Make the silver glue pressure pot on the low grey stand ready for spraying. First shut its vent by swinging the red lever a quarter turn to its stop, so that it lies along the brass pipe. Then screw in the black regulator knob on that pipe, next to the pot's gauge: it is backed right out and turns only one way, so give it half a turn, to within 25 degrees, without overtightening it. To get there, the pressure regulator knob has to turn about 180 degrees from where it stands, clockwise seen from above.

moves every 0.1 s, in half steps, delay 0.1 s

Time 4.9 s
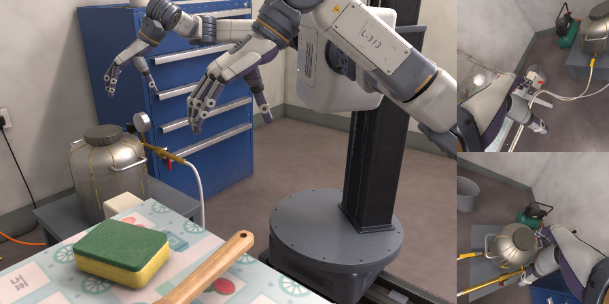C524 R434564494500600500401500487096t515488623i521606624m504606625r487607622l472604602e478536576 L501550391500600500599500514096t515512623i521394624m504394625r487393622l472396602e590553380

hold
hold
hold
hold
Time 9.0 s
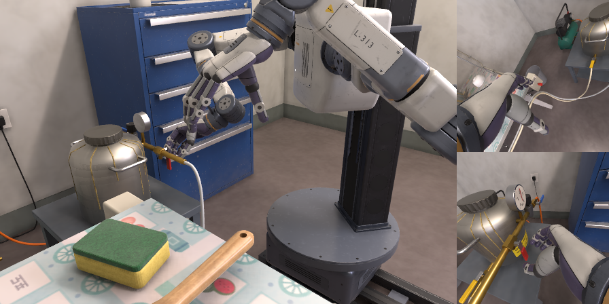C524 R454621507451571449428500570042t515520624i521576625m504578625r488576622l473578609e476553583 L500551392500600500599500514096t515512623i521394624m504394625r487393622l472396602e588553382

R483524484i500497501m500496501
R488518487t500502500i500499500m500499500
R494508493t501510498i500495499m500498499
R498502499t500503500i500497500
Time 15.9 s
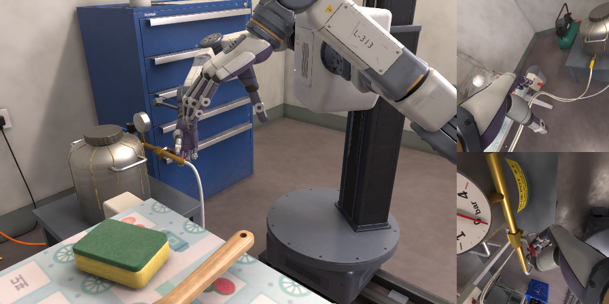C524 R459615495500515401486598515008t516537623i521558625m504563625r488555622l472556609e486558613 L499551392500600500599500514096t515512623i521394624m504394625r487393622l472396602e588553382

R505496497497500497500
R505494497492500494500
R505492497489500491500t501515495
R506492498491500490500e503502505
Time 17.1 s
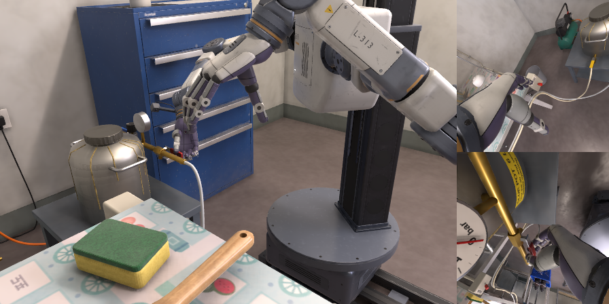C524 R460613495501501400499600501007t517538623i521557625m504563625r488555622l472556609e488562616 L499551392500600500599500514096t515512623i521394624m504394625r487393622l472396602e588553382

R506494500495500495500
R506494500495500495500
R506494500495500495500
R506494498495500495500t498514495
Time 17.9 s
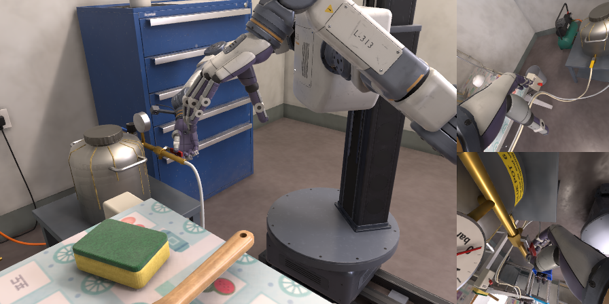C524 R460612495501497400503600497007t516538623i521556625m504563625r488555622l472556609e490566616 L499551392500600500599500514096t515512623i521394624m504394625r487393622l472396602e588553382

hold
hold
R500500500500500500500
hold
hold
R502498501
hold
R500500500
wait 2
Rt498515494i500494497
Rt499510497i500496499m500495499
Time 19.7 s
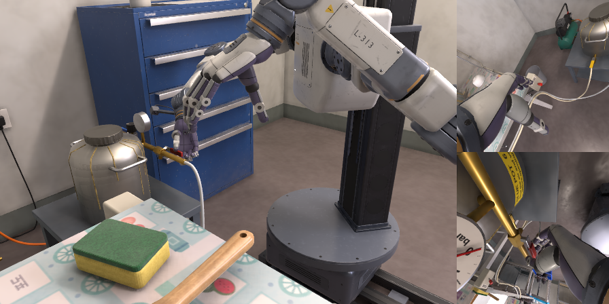C524 R459612495501496400503600497019t515531624i521562624m503568625r488562622l471564609e490566616 L500551392500600500599500514096t515512623i521394624m504394625r487393622l472396602e588553382

Ri500508501m501503500l501510500
hold
Rt500499500
Rt500498500i500502500m500502500r500502500l500502500
Rt500498500
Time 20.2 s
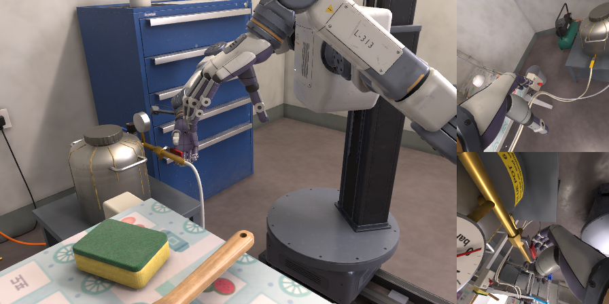C524 R459612495501496400503600497039t515520624i521574626m504574625r488575622l472577610e490566616 L500551392500600500599500514096t515512623i521394624m504394625r487393622l472396602e588553382

Rt500498500
hold
R501500504
R504498514499500498500
R505498526497498497500t500499500i500501500m500501500r500501500l500501500
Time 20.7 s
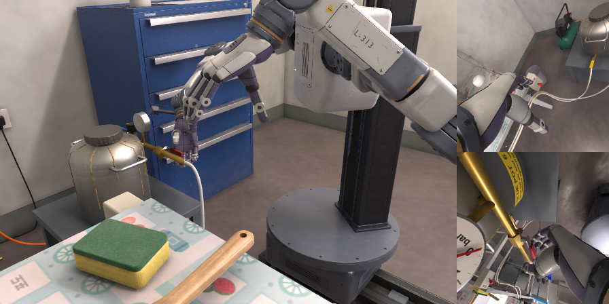C524 R460612495501496400504600496044t515518624i521576626m504576625r488577622l472579610e490566617 L500551392500600500599500514096t515512623i521394624m504394625r487393622l472396602e588553382

R503500534
R501500535500498500500t500499500i500501500r500501500
R500498529503494505500t500499500
R498498523505490511500t500499500i500501500m500501500r500501500l500501500
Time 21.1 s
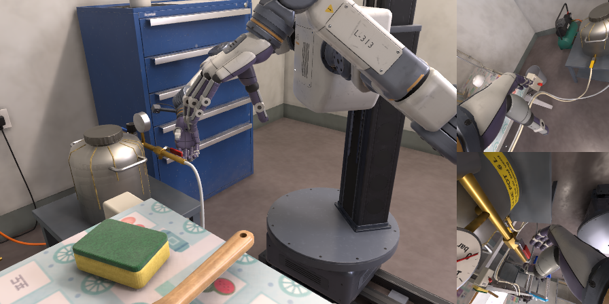C524 R460612502502496400504600496045t515517624i521577626m504577625r488577622l472579610e494567623 L499551392500600500599500514096t515512623i521394624m504394625r487393622l472396602e588553382

R498496521504488514500
R496494524504488514500t500499500
R497492526506486515500
R494490524507484517500t500499500i500501500r500501500l500501500
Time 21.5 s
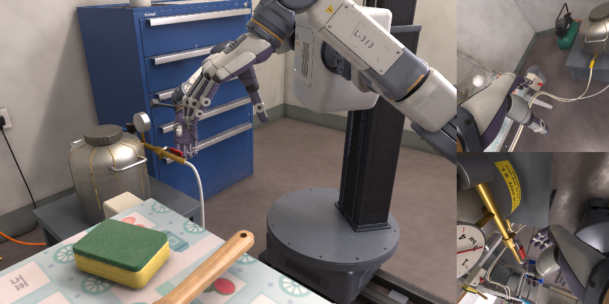C524 R460611507510499401496600499047t515516624i521578625m504578625r488578622l472580610e495566625 L500551392500600500599500514096t515512623i521394624m504394625r487393622l472396602e588553382

R493488527507484517500
R493488527507482517500t500499500m500501500r500501500
R490486525507482519500
R488484526508482521500t500499500i500501500m500501500r500501500l501501500
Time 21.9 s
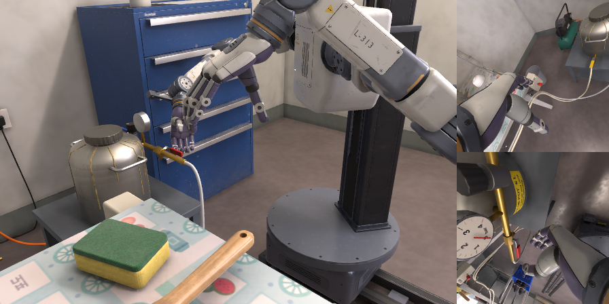C524 R459609514524508403481598503048t515515624i521578625m504579625r488579622l472581610e496563628 L500551392500600500599500514096t515512623i521394624m504394625r487393622l472396602e588553382

R488482526508480521500
R486480526510480520500t500499500i500501500m500501500r500501500
R484478525510480522500
R484478525508478523500t500499500i500501500m500501500r500501500l500501500
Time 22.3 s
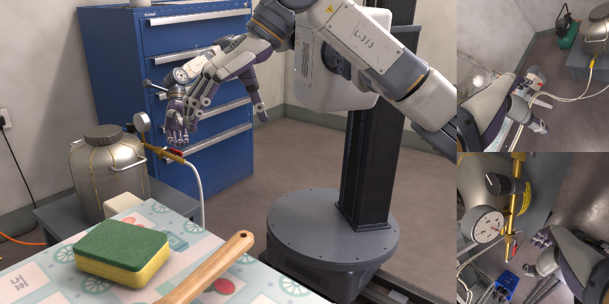C524 R457605520536519409465593506050t515514624i521579625m504580625r488580622l473582610e496559630 L500551392500600500599500514096t515512623i521394624m504394625r487393622l472396602e588553382

R482476524508478523500
R481474522508478523500t500499500i500501500m500501500r500501500
R479470520509478525500
R478470518511478524500t500499500i500501500m500501500r500501500l500501500
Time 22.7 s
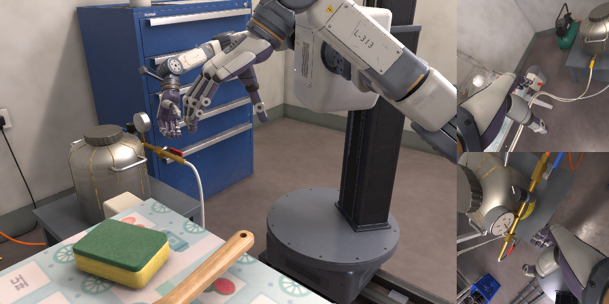C524 R453600525546532417448585504052t515513624i521580625m504581625r488581622l473583610e496555630 L500551392500600500599500514096t515512623i521394624m504394625r487393622l472396602e588553382

R478468516511476524500r500501500
R478470516509476525500t500498500i500501500m500501500r500501500l500501500e490472494
R477468515509476527500i500501500r500501500
R476468513511476526500i500502500m500501500r500501500l500501500
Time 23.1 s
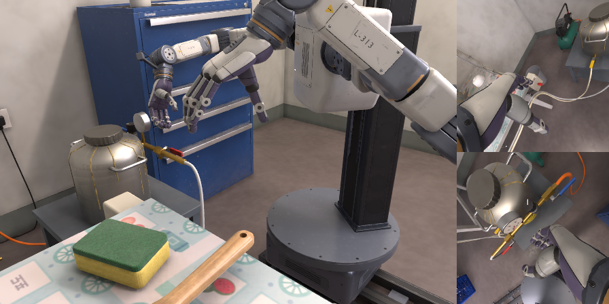C524 R448594530552548429432574499054t515512624i521581625m504581625r488582622l473584610e494549628 L499551392500600500599500514096t515512623i521394624m504394625r487393622l472396602e587553382

R475470509511476524500i500501500r500501500
R473470507511476524500t500499500i500501500m500501500r500501500
R472472505509476527500r500501500
R474472503509476527500i500501500m500501500r500501500l500501500
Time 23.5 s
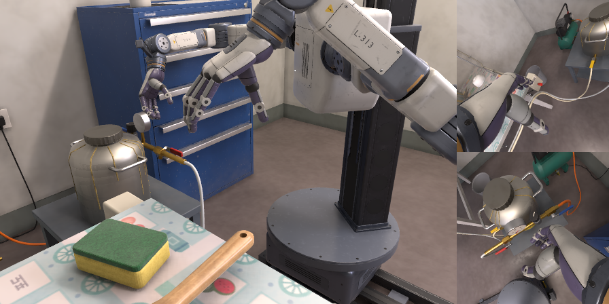C524 R443588533553563444420560491056t515511624i521583625m504582625r488583622l472585610e491545625 L499551392500600500599500514096t515512623i521394624m504394625r487393622l472396602e587553382

R476474502511476524500r500501500
R475476500511476524500t500499500i500501500m500502500r500501500l500501500
R474478497509478525500m500501500r500501500
R476480496509478525500t500498500i500501500m500501500r500501500l500501500
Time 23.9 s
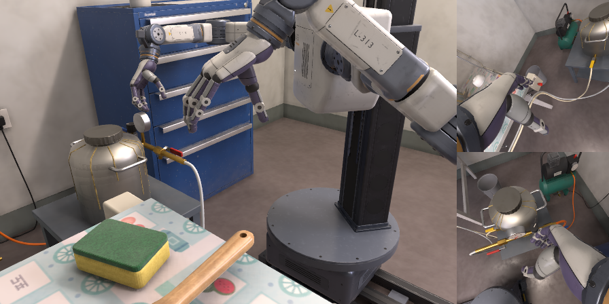C524 R437583533549577459413545480058t515510624i521583625m504584625r487584622l472586610e488542622 L500551392500600500599500514096t515512623i521394624m504394625r487393622l472396602e587553382

R478484494509478525500r500501500
R477488492509478525500i500501500m500501500r500501500
R477490492508478523500
R478492489510478522500i500501500m500501500r500501500l500501500
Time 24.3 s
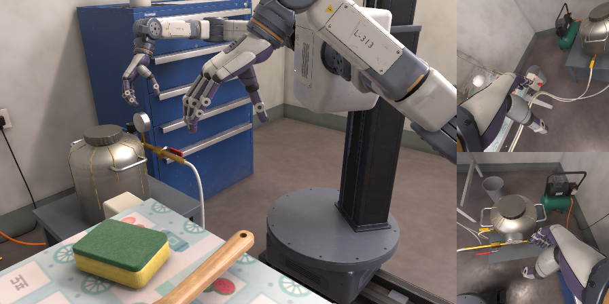C524 R431580533540587472411530467061t515509624i521584625m504585625r487585622l472587610e486540618 L500551392500600500599500514096t515512623i521394624m504394625r487393622l472396602e587553382

R480496489510480522500
R484498486508480521500t500499500i500501500m500501500r500501500
R485500483508480521500
R485504483508482521500t500498500i500501500m500501500r500501500
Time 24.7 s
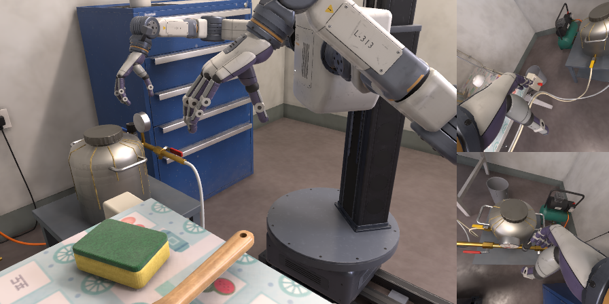C524 R427579530528595484413518454062t515508624i521585625m504585625r487586622l472588610e484539614 L500551392500600500599500514096t515512623i521394624m504394625r487393622l472396602e587553382

R488506485507484519500l500501500
R488508485507484519500i500501500r500501500
R488510487507484517500
R490512486504484515500m500501500r500501500
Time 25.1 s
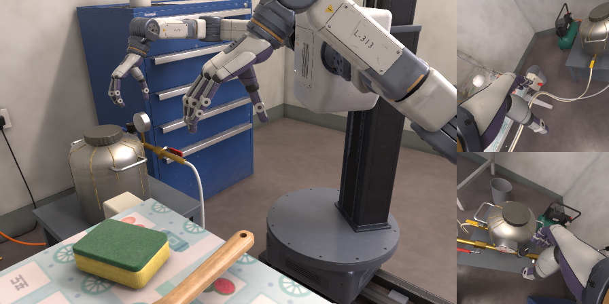C524 R424581528517598492417510445064t514507624i521586625m504586625r487587622l472588609e483539612 L500551392500600500599500514096t515512623i521394624m504394625r487393622l472396602e587553382

R492512486504486515500
R492512486506488515500i500501500
R492512488506488513500
R493510489503490510500
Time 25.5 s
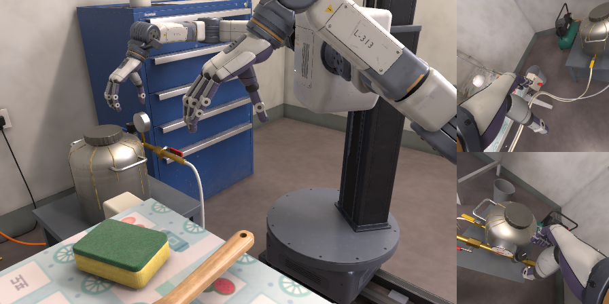C524 R421584524505600498423503436065t514507624i521587625m504587625r487588622l472588610e482540610 L500551392500600500599500514096t515512623i521394624m504394625r487393622l472396602e587553382

R497506495502494506500
R499502498
hold
hold
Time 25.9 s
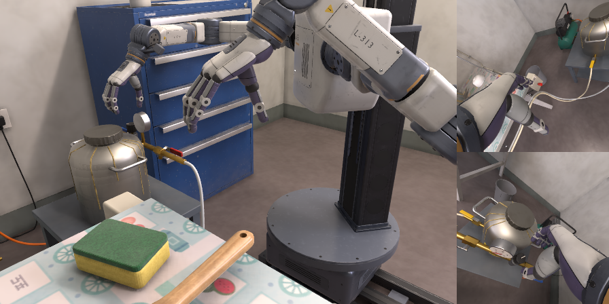C524 R420585523501600499426501433065t514507624i521587625m504587625r487588622l472588610e482541609 L500551392500600500599500514096t515512623i521394624m504394625r487393622l472396602e587553382

hold
Rt501496500i499504500m500492498r500497500
Rt501490500i497510500m500472486r500478494l502490501
Rt500485499i495515499m501462468r501461476l505464494
Rt500486498i495513498m502471461r503460454l507451469
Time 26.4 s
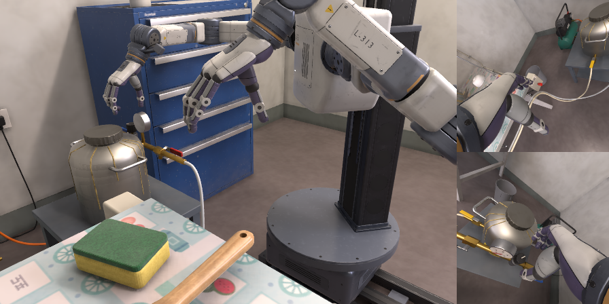C524 R420585523502600499426501433066t515497624i518598625m505557608r487562612l475571612e482541609 L500551392500600500599500514096t515512623i521394624m504394625r487393622l472396602e587553382

Rm502486467r503478454l504468453
Rt500495499l501491462
Rt500498500m500499493l499502482
Rl500501493
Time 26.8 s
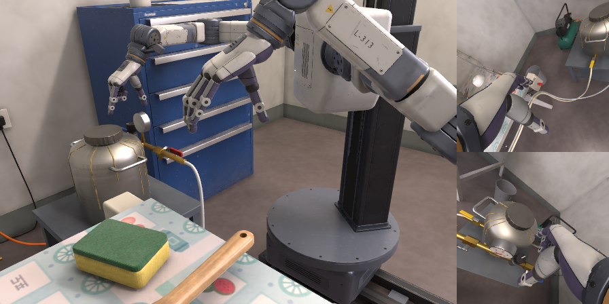C524 R420585523502600499426501433071t515488623i515605624m506544576r490540567l478538565e482541609 L500551392500600500599500514096t515512623i521394624m504394625r487393622l472396602e587553382

Rm500500499
hold
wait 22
R500508500t500510502i500491502
R502514499t500516502i500483502
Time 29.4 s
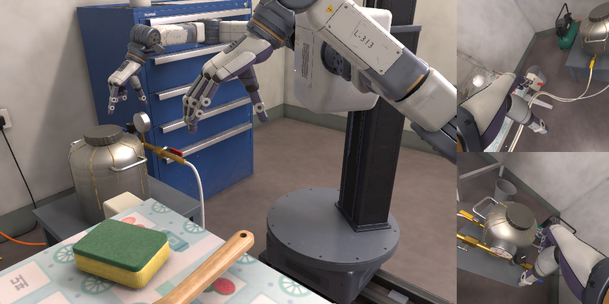C524 R420585523502600499426501433071t515488623i515605624m506544574r490540566l478539560e482541609 L500551392500600500599500514096t515512623i521394624m504394625r487393622l472396602e587553382

R502520501t500514501i500485501
R502522501t500509500i500489500
R502526501501502502500t500508499i500497499
R504528501t500510500i500496500
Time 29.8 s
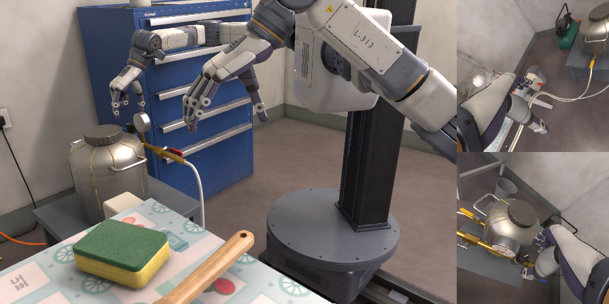C524 R420590524501600499425500433043t515507625i515585625m506544574r490540566l478539560e482543610 L500551392500600500599500514096t515512623i521394624m504394625r487393622l472396602e587553382

R504528501t500503500i500495500
R501526502t500503500i500494500
R500524500502500501500t500502500i500495500
R502522499t500508500i500495500
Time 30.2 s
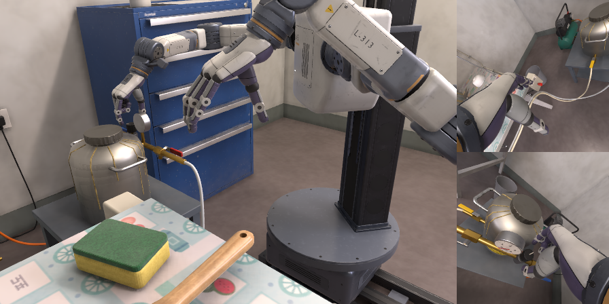C524 R421595524501600500425500434035t515512625i515580625m506544574r490540566l478539560e483545610 L500551392500600500599500514096t515512623i521394624m504394625r487393622l472396602e587553382

R502520499t500503500i500495500
R501516502t500503500
R500510500t500502500i500497500
Rt501509499i501491499m500500498r500500498l501500498
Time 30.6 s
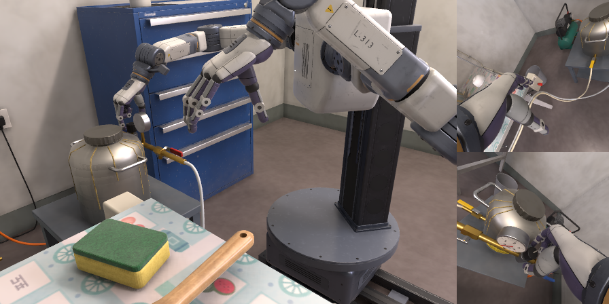C524 R421600524500600501425501434027t515517625i515574625m506544574r490540566l478539560e483547610 L499551392500600500599500514096t515512623i521394624m504394625r487393622l472396602e587553382

Rt500504499i500496499m500500499r500500499l501500499
Rt499499500i499502500m500500501
Rt499503500i499502500m500500501r500500501
R498500499t500503500i500502500
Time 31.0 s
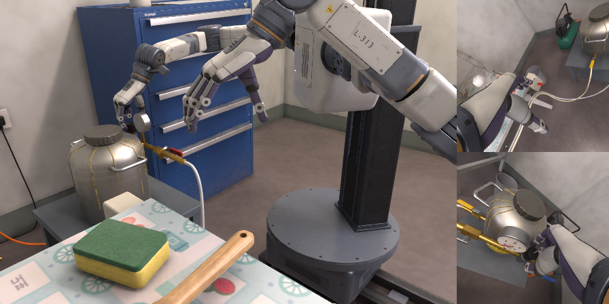C524 R421600524500600501425501434022t515521624i515572625m506544574r490540565l479539559e483547610 L500551392500600500599500514096t515512623i521394624m504394625r487393622l472396602e587553382

R497500497t500505500i500501500
Rt500504500
Rt500504500i500501500
Rt500504500
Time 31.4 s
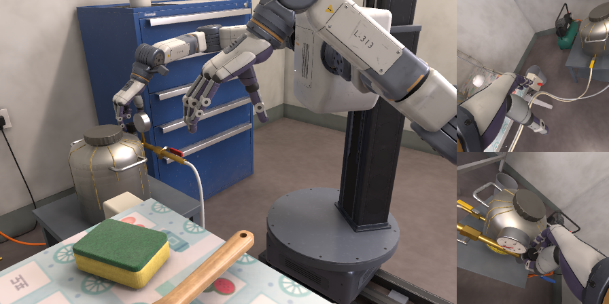C524 R421600523500600501425501434017t515527624i515574625m506544574r490540566l479539559e482547610 L500551392500600500599500514096t515512623i521394624m504394625r487393622l472396602e587553382

Rt500501499i500498500
Rt500505498i500493499m500500498r500501498l500501499
Rt501509498i501490499m500500497r500500497l500500497
Rt501508498i501493499m500500497r500500497l501500497
Rt500507499m500500497r500500497l501500497
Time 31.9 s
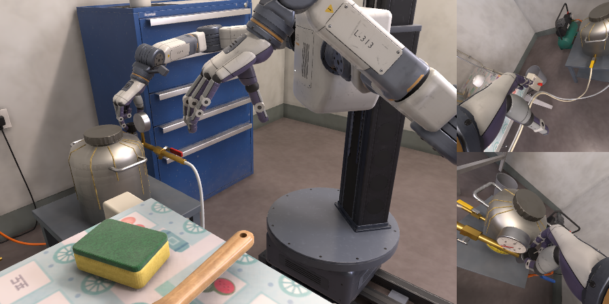C524 R421600523500600501425501434012t515528624i516568625m506544571r490540563l479539557e482547610 L500551392500600500599500514096t515512623i521394624m504394625r487393622l472396602e587553382

Rt500508498m500500497r500500497
Rm500500497r500500497l500500498
Rm500500497r500500497l500500498
Rm500500497l500500498
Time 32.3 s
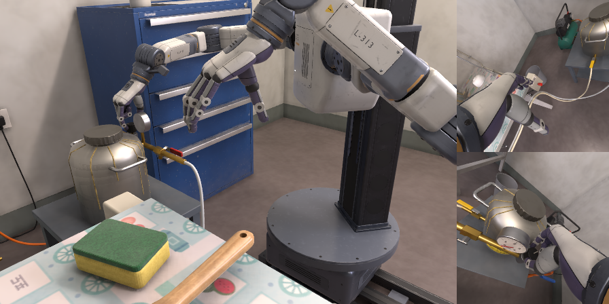C524 R421600523500600501425501434012t515528624i516568625m506544567r490540560l479539554e482547610 L500551392500600500599500514096t515512623i521394624m504394625r487393622l472396602e587553382

Rm500500497r500501498l500501498
Rm500500497
Rm500501498r500501498l500501499
Rr499501499l500501499
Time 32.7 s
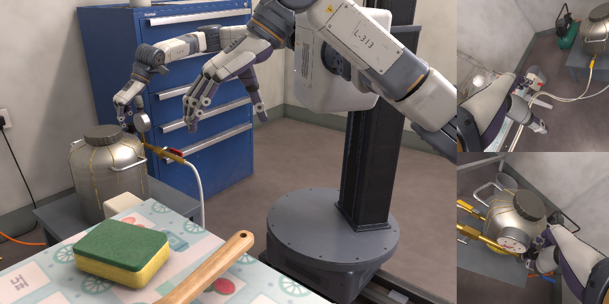C524 R421600523500600501425501434013t515528624i516568625m506545563r490541557l478541551e482547610 L500551392500600500599500514096t515512623i521394624m504394625r487393622l472396602e587553382

Rm500501499
Rr500501499l500501499
Rr500502499
Rt501507499
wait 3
Rt501506499i501494499m500500501r500500501l500500501
Rt500497500i500503500m500500502r500499502
Rt499495500i501505500m500500503r500499502l500499502
Rt494497500i506504500r500499502
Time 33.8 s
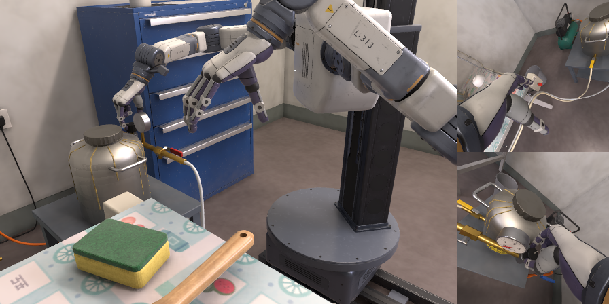C524 R421600523500600501425501434017t515525624i516570625m506545565r490542558l478542552e482547610 L500551392500600500599500514096t515512623i521394624m504394625r487393622l472396602e587553382

Rt487502500i512499500m500500502r500500502l501499502
Rt484507500i514494500m500500502r500500502
Rt489509500i511492500
Rt497509499i504492499r500500501l500500501
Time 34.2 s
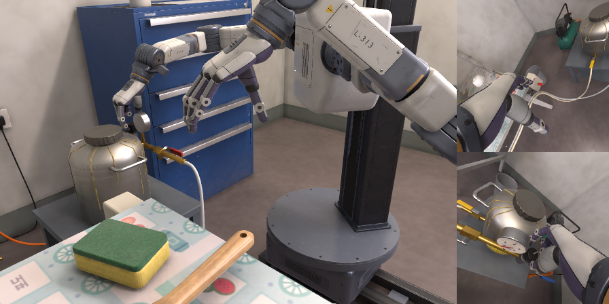C524 R421600523500600501425501434011t499529625i532566625m506545567r490542560l478541554e482547610 L500551392500600500599500514096t515512623i521394624m504394625r487393622l472396602e587553382

Rt504510499i497491498m500500501r500500501
Rt508512499i493490498
Rt510508500
Ri496496499m500500501r500500501
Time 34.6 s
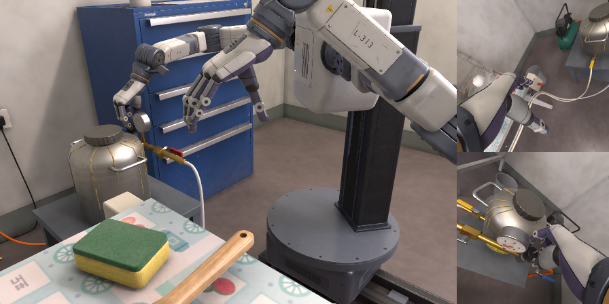C524 R421600524500600501425501434004t500533625i529558624m506545568r490542561l478541555e482547610 L500551392500600500599500514096t515512623i521394624m504394625r487393622l472396602e587553382

Rt510507499i496497499l501500501
Rt511507498i495498498
Rt513507498i494498498
Rt514508498i494497498
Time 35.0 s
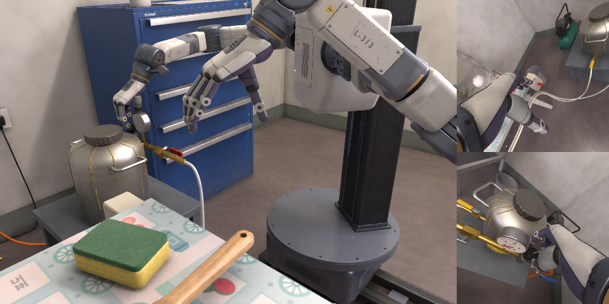C524 R421600523500600501425501433007t502531624i526561624m506545569r490542562l479540556e482547610 L500551392500600500599500514096t515512623i521394624m504394625r487393622l472396602e587553382

Rt514509498i493496499
Rt513510497i494495498
Rt511511497i495494498
Rt506500499i496503500
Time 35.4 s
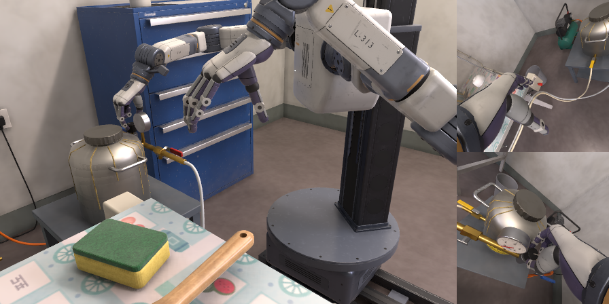C524 R421600523500600501425501433013t512528624i518565624m506545569r490542562l479541556e482547610 L500551392500600500599500514096t515512623i521394624m504394625r487393622l472396602e587553382

Rt504497500i497505500
Rt502496500i499506500
Rt497497500i504504500m500500501
Rt489500500i510500500
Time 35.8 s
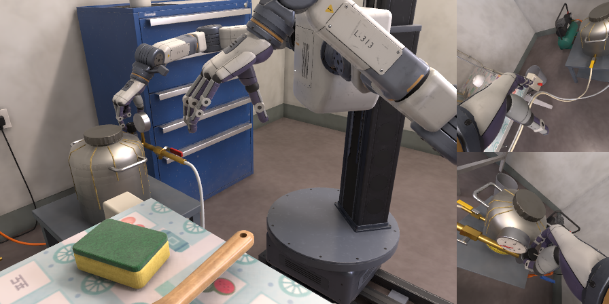C524 R421600523500600501425501434019t517524624i515571624m506545569r490542562l479541556e482547610 L500551392500600500599500514096t515512623i521394624m504394625r487393622l472396602e587553382

Rt484505500i516495500
Rt484509500i514492500
Rt492509500i508492500
Rt501510499i499491499
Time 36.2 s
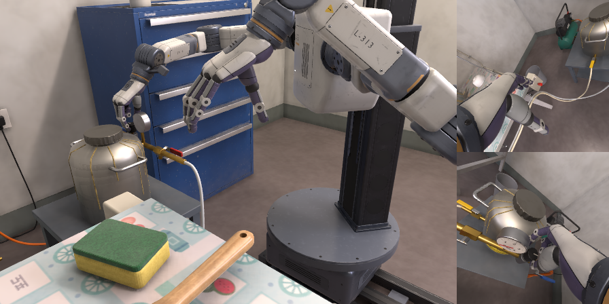C524 R421600523500600501425501434009t497530625i533564625m506545570r490542562l479541556e482547610 L500551392500600500599500514096t515512623i521394624m504394625r487393622l472396602e587553382

Rt508511499i495490498
Rt509512499i494491498
Rt509506500i496496499
Rt510505500i496497499
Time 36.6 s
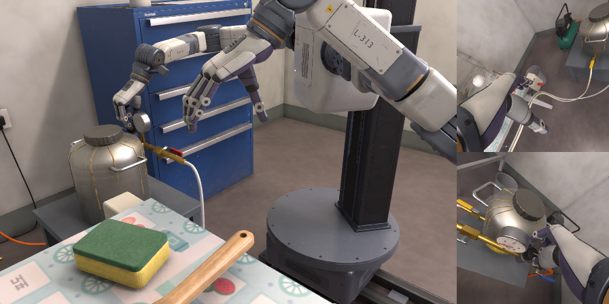C524 R421600524500600501425501434001t500535624i529558624m506545570r490542562l479541556e482547610 L500551392500600500599500514096t515512623i521394624m504394625r487393622l472396602e587553382

Rt511504499i495498498
Rt512505499i494498498
Rt514505498i494498498
Rt514507498i493497498
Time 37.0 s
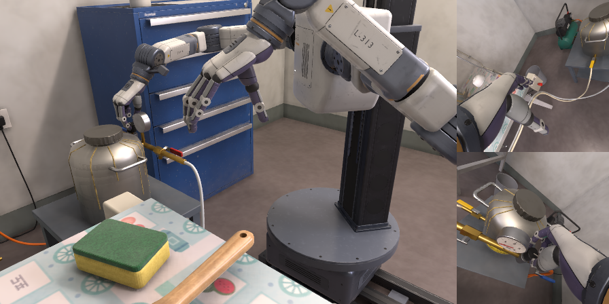C524 R421600523500600501425501433007t503531624i525562624m506545570r490542562l479541556e482547610 L500551392500600500599500514096t515512623i521394624m504394625r487393622l472396602e587553382

Rt513508497i493496498
Rt511510497i494494498
Rt509510497
Rt505498500i498504501
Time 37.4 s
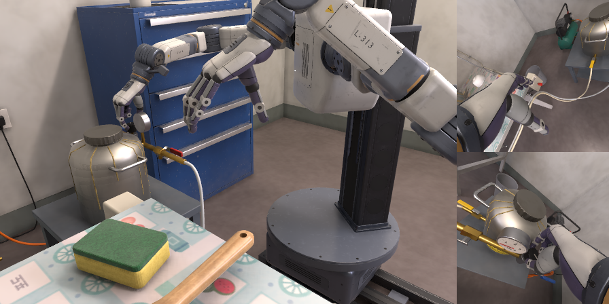C524 R421600523500600501425501433012t515528624i516566624m506545570r490542562l479541556e482547610 L500551392500600500599500514096t515512623i521394624m504394625r487393622l472396602e587553382

Rt502495500i498507500
Rt498495500i501506500
Rt491498500i507503500
Rt485503500i514497500
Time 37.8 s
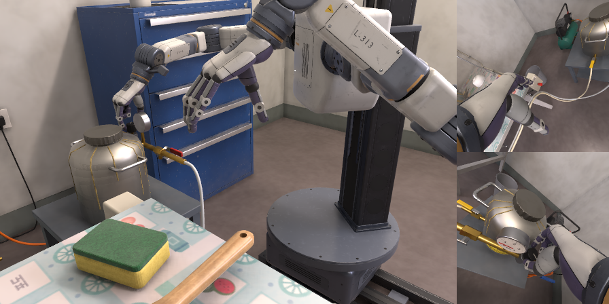C524 R421600523500600501425501434020t514524624i518572624m506545570r490542562l479541556e482547610 L499551392500600500599500514096t515512623i521394624m504394625r487393622l472396602e587553382

Rt483508500i516493500
Rt489509500i511491500
Rt498509500i503491500
Rt506511499i496490498
